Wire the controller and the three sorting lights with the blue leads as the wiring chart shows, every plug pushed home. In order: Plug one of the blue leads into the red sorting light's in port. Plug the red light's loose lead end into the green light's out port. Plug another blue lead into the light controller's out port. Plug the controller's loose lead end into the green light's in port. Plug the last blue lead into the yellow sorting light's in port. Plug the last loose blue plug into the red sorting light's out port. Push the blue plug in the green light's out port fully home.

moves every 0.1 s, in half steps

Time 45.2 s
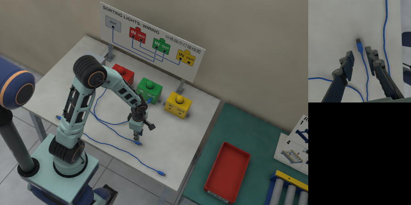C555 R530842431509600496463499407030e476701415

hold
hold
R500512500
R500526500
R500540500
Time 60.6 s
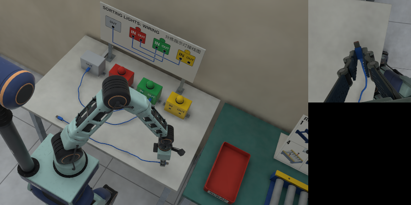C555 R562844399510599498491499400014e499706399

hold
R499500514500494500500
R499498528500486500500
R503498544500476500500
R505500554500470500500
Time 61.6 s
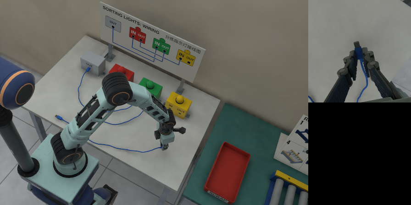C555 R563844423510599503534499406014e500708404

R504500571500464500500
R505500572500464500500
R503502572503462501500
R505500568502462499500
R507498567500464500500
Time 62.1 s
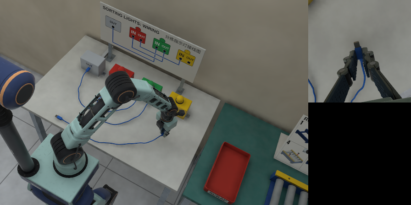C555 R564844442508599506564499423014e503712409

R506498570500464500500
R505498568502464499500
R505498568502462499500
R505498568500466500500
R511506569500478500500
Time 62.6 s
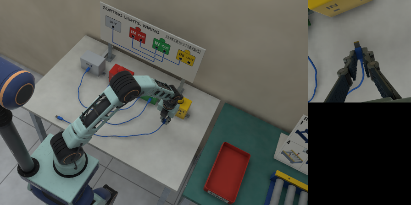C555 R565844461505600508586499449014e507717414

R516516567502488499500
R517524557
R517528543
R514518529
R509506520
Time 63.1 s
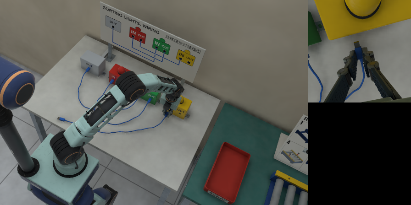C555 R569849475505600509589500454014e512727422

R506498511
R502500504
hold
hold
R500498504
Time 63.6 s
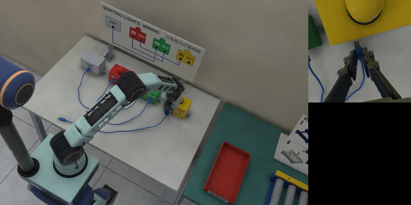C555 R570849476505599509589499454014e512727423

R500498509
R500500509498500501500
R501500506
R501500506
R504500507
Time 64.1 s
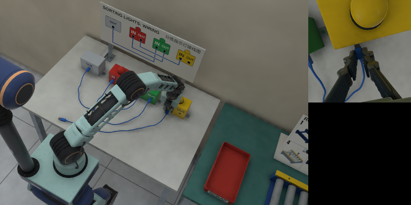C555 R570849478505600508589499454014e512729424

R507500512
R508500514
R509498516
R510498518
R510500518
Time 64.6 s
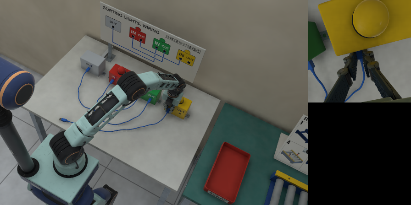C555 R571849480504600507589500454014e513731426

R508500519
R507500517
hold
R504500507
R502500504
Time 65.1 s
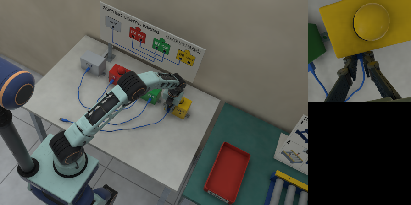C555 R572849481505600508589499454014e513732427

R497500499
R495498496
hold
hold
R495498496500498500516
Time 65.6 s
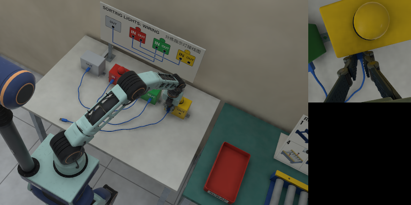C555 R572849481506599509589499454014e513731426

hold
hold
hold
R502500499
R500488496
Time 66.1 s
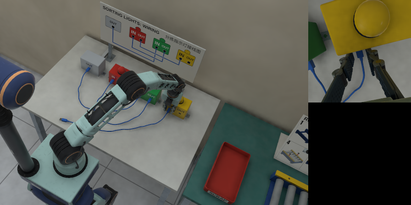C555 R571848481505599509589499455030e512730425

R497476490
R491466484500494500500
R483458482498488501500
R469452481498482501500
R448452480498476501500
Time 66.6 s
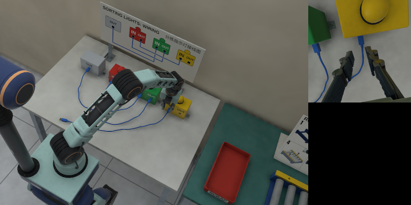C555 R566838476505600509593499464030e508722420

R425466480498472501500
R406480483499470503500
R396492489499468503500
R393498492498466501500
R390498494498466501500
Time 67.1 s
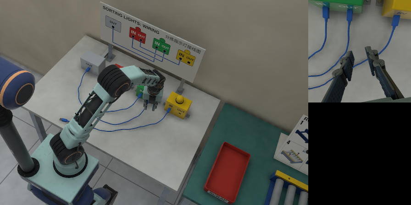C555 R539834472502600509600499493030e496709413

R386496492498466501500
R390498487496466502500
R390500487496466502500
R389500488498466501500
R388500486498466501500
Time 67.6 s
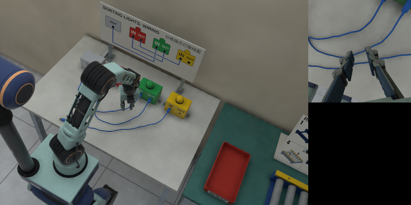C555 R509833469500600508597498525030e483701409

R390502487498466501500
R392504491498466501500
R389502492498464501500
R390500494498464501500
R389500492498466501500
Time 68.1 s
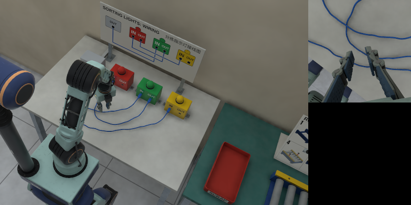C555 R478834466498600506583498555030e472697406

R391500493498466501500
R390498492498466501500
R390500490499466503500
R391502489499466503500
R395502487498466501500
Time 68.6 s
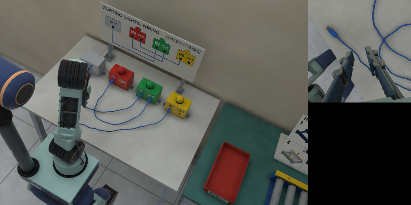C555 R449834463497600504561499579030e463696406

R403502489498470501500
R414502492498474501500
R429502495498478501500
R441500496501482502500
R457498496501488502500
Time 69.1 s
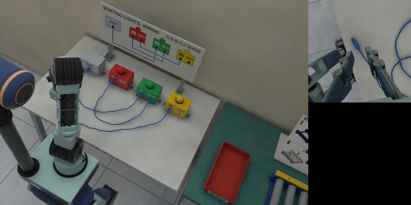C555 R428834461497600503543499590030e458696409

R473496497499492503500
R488498500
R498500501500500500500
hold
hold
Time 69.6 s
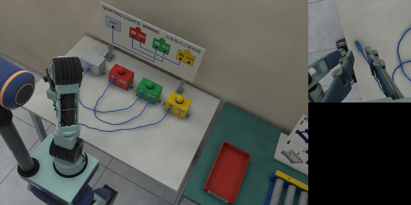C555 R426834461496600503541499591030e457697410

R504512498500496500500
R507524496500490500500
R509540495499484498500
R511550494499480498500
R511562494499478498500
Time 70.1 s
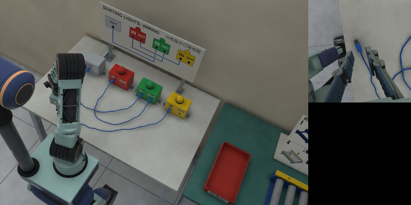C555 R428843459497600501529500596030e459700417

R512566493501478497500
R509560495501486497500
R503550496
R499536498
R500524500
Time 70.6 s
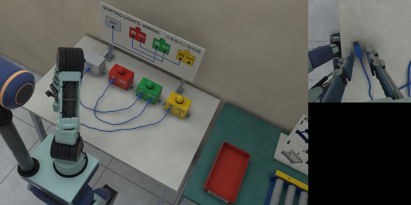C555 R429857458498600501521500598030e456707431

R500512500
hold
hold
hold
R500500500500500500470
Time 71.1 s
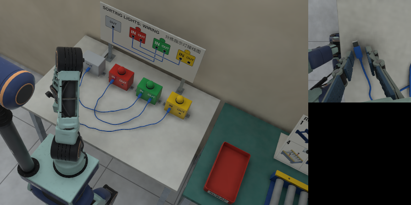C555 R429858458498600501521499598030e454708432

hold
hold
hold
hold
hold
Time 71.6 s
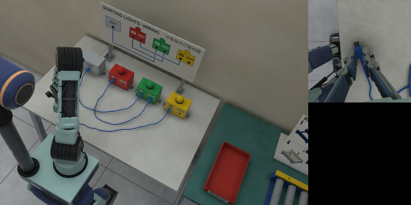C555 R429858458498600501521499598014e454708432

R500498500
R500490500
R501480502500502500500
R506474506500508500500
R511470512499516503500
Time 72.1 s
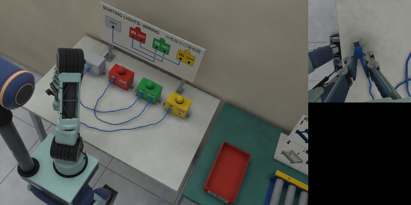C555 R430854459498600501525499597014e456706429

R514470513499524503500
R516470512502530504500
R514472513502532504500
R514474513502532504500
R514478508501526502500
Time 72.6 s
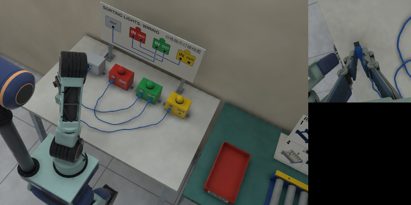C555 R434846463496600504551499586014e460701421

R511484503501518502500
R505492502500510500500
hold
hold
R510500506500506500500
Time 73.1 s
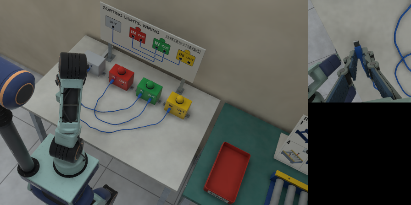C555 R435844463496600504556499583014e461700419

R523500513500516500500
R536500524500526500500
R544500531500532500500
R548500533499534498500
R549500535499536498500
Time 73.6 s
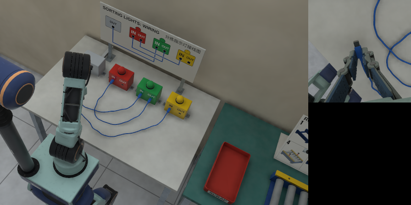C555 R446844471497600504576500564014e463701420

R550500532499536498500
R550500532499536498500
R548498533502536499500
R547496531502538499500
R547498531499536498500
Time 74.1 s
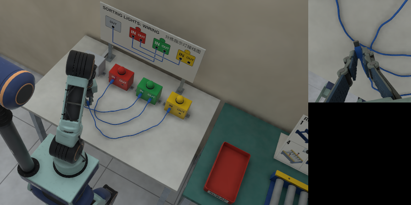C555 R459844480499600505594499534014e466703423

R548500533499536498500
R548498533499536498500
R548496533500536500500e518512515
R548498533500536500500e520514516
R550500532500536500500
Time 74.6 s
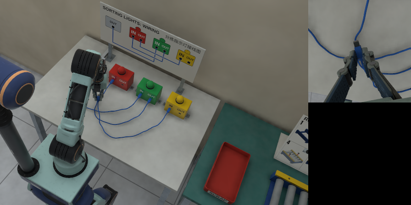C555 R473844489500600503600500501014e470707428

R549500530499536498500
R547498531499536498500
R549498530500536500500
R551498531500536500500
R550498532500536500500
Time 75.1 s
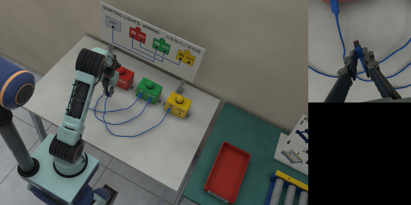C555 R486843497501600502594499467014e473711433

R547500531500534500500
R545508537502522499500
R543516540502510499500
R532522542
R520526537
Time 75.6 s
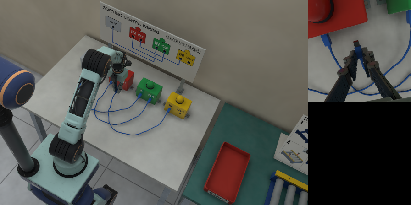C555 R497847508501600501589500454014e478719441

R514518529
R510508522
R506502511
R502500504
hold
hold
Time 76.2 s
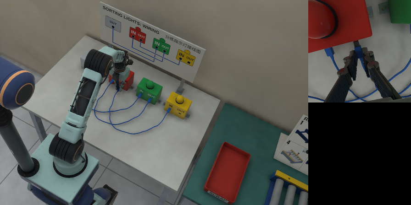C555 R499849512502600502589499454014e479723444

R502498504
R504498507
R504500507498500501500
R504500507
R505500509
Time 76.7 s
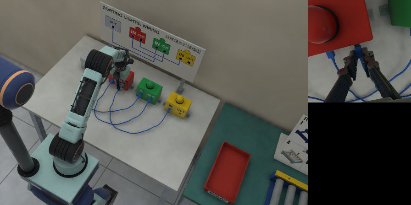C555 R500849513501600501589499454014e480724445

R505500509
R506500511
R507500512
R509500516
R508500519
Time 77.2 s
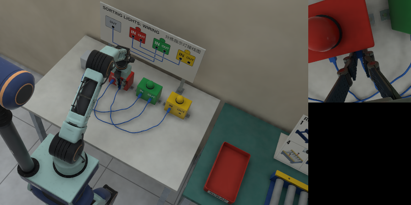C555 R501849516501600501589500454014e480726446

R508500519
R509500520
hold
hold
R505500509
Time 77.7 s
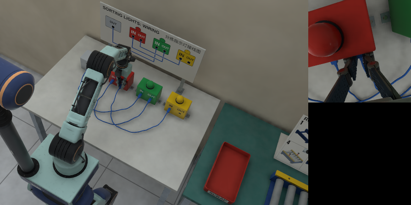C555 R501848517501600500589499454014e481728448

R504500503
R502500499
R501500497
hold
R501498497
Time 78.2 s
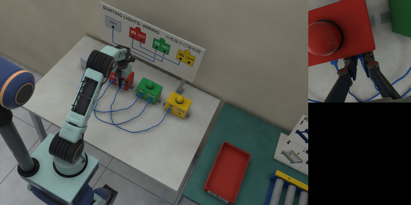C555 R501849517501600502589500454014e481726447

hold
hold
R501498497500500500527
hold
R499500498
hold
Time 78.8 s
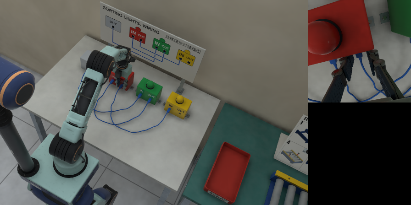C555 R501848516501600502589500454038e481726446

hold
hold
R498494496
R496482493
R493472488
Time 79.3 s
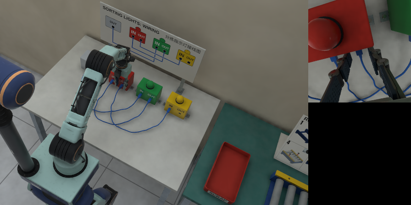C555 R501846516501600502589500454041e480725445

R492466481
R490454478502500499500
R486438474
R483422473504500498500
R482408476504500498500
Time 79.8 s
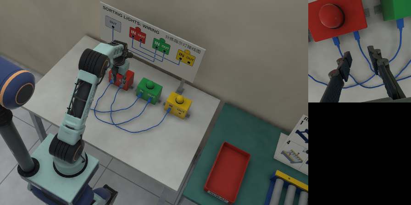C555 R497830509503600505589500454041e476714435

R483400477503500496500
R484400479501500497500
R486404478502500499500
R488416479502500499500
R492428481502500499500
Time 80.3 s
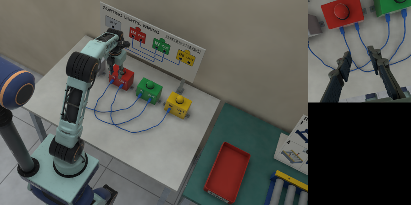C555 R493804503505600508589499454041e469702420

R492442486
R496456489500500500500
R498470492
R497484495500500500500
hold
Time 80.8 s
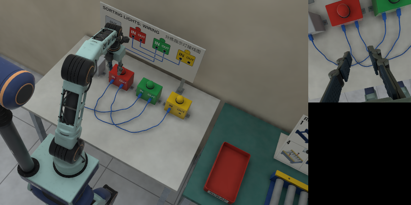C555 R492795501505599509589499454041e466699413

hold
hold
R508508498500500500489
R519518497
R531528494
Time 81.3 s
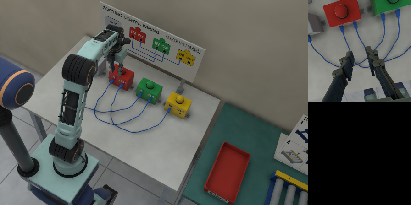C555 R495798500505600508589499454030e467699414

R539536492502500499500
R552548490
R564558488
R576564486502500499500
R581566481
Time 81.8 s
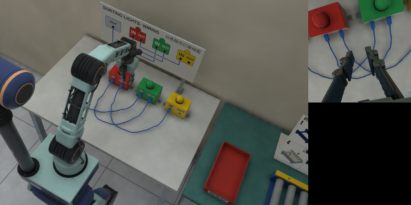C555 R512813497506599510589499454030e473702418

R578564480
R575564484504500498500
R576564486
R577562483
R574560485
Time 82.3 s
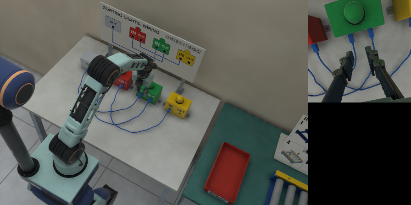C555 R532830493506599511589500454030e486710424

R564558488
R551558502
R536558512
R520552516
R510542515
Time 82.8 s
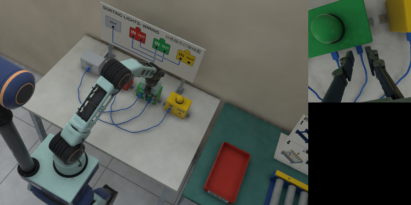C555 R543845494506599511589500454030e497720430

R504530511
R501522506502500499500
R499510503
hold
R500500500
hold
